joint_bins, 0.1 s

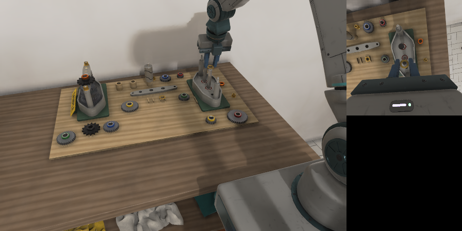R joints 1 36 9 96 -14 36 -157, 652 43 152, 24 -3 -97, -12 -99 0, 24. Torso joints 555. Base. Camera -132 403 613, 74 -20 -64, -27 -96 -1

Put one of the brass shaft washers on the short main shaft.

128 129 128 128 128 127 128 1 128 128 128 128
